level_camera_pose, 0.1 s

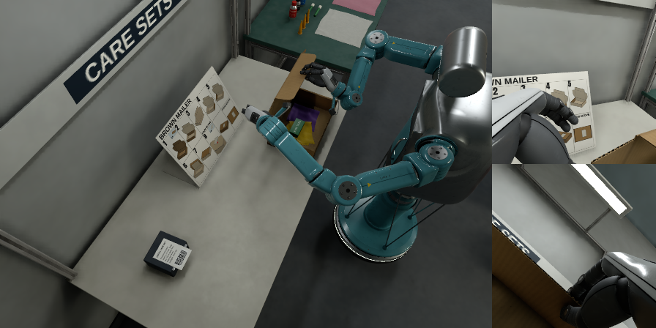R 235 925 996, -88 17 44, -15 -99 8, 0, tips 15 41 123, 21 54 126, 4 55 125. L 62 936 796, 32 71 63, 89 0 -45, 66, tips 15 -6 124, 21 -87 125, 4 -87 125. Base. Camera 1228, 0 85 52, 100 0 0
R559731499412517544485401508000t500500500i500500500m500500500 L515734449532571563589500455066t500500500i500500500m500500500 B500500500

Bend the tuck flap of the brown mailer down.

R558741499411498545502400499000t501506498i499488496m500495498
